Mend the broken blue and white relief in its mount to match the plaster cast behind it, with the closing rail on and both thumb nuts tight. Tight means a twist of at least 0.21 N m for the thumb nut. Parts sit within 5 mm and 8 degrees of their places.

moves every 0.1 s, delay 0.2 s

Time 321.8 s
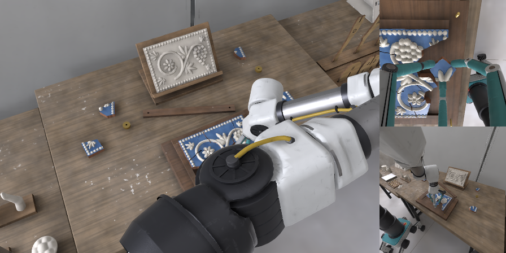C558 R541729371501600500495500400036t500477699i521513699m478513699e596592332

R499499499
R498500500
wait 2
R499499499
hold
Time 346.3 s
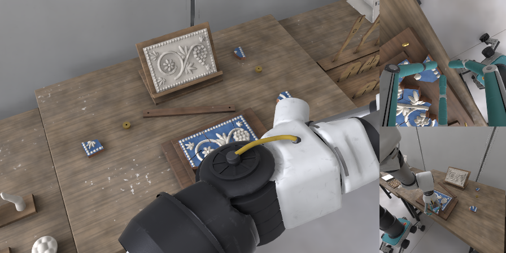C558 R555730357500600500445500416027t500479699i517510699m484509698e600585322

R499513500t500502500i498499500m501500500
R499510500t500504499i497498499m503498499
R498506501t500508498i491495498m509495497e495502514
R498503503t500502500i498499500m502499500
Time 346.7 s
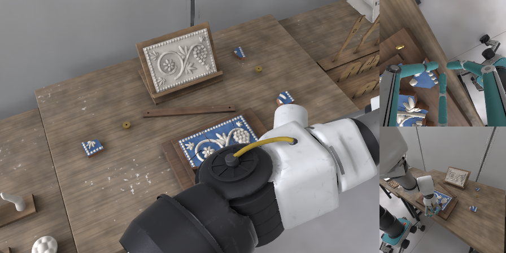C558 R555735357500600500446500416021t500482699i514508698m486508698e600587324

R497501505t500497501i503502502m497502502
R495501506m493504503
R495499507
R495498508
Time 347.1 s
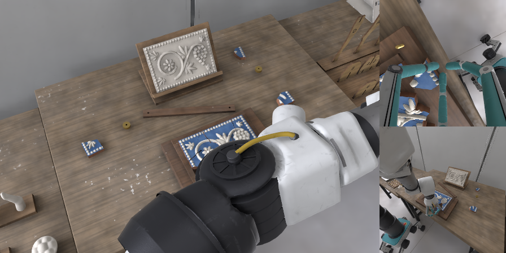C558 R555737358500600500446500416018t500484699i513508699m487507699e598588327

R495498508
R494498509
R494499509
R494499509
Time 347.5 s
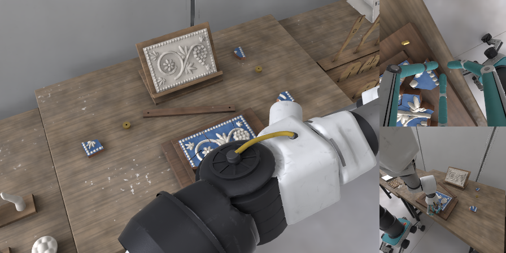C558 R553736361500600500446500416022t500482699i515509700m485509700e597588329

R494499509
R494499508
R495499507
R496499505
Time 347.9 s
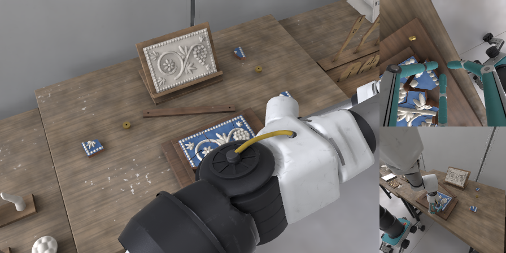C558 R551736364500600500446500416022t500482699i515509700m485509700e596589332

R498499503m499500500
R499499501
hold
hold
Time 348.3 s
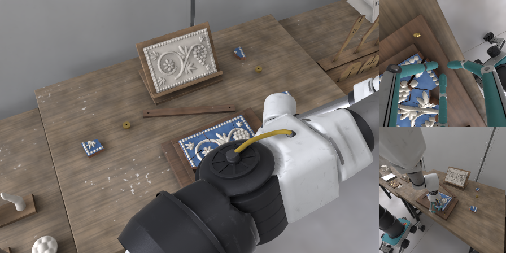C558 R550736366500600500446500416022t500482699i515509700m485509700e596590333

R499499501
R499499502
R499499503500500499500m499500500
R499499502
R499499502
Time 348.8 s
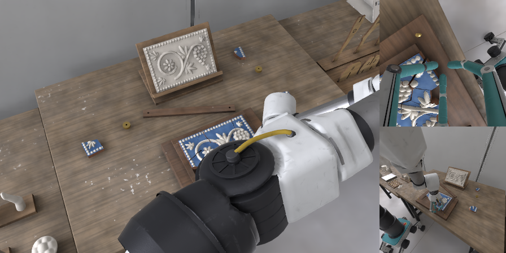C558 R550736367500600500446500416022t500482699i515509700m485509699e595590333

hold
hold
hold
hold
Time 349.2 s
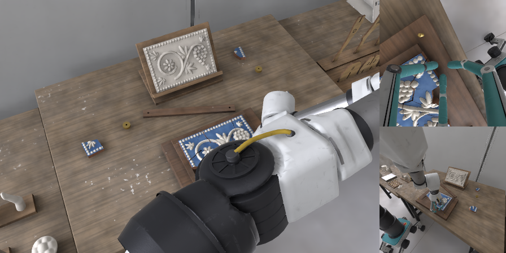C558 R550736368501600500446500416022t500482699i515509700m485509699e595590334

hold
R500499498m498499500
R500498496
R501495495
R501491494
R502485495m501501500
R501479496t500497500i503502500m498502500
R500474498t500491500i508505500m493505500
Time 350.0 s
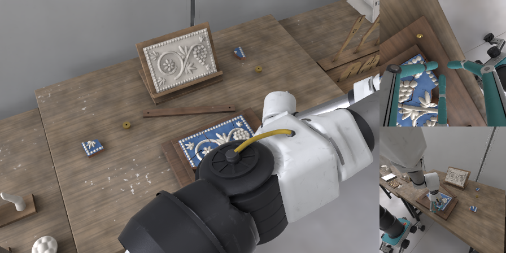C558 R551735367501600500446500416023t500482699i515509700m483508699e596589333

R499472499t500497500i502501500m498501500e506488483
R499475499t500495500i505503500m496503500
R500479499t500492500i507504500m493504500
R500486499t500485500i513507500m487508500
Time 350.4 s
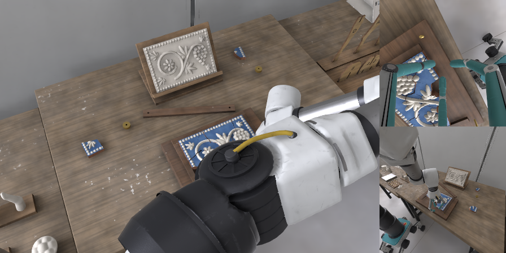C558 R551727366501600500446500416035t500476699i521512700m479512699e598585328

Rt500483500i515508500m485509500
Rt500486500i513507500m487508500
R499499499i508505500
hold
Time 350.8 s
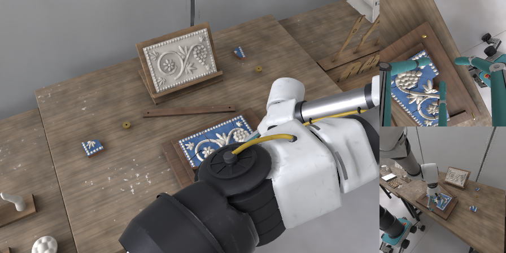C558 R551722366501600500446500416062t500462699i532518700m468519700e599582324

hold
R496499500
R491499501500499500500
R476500503500497500500
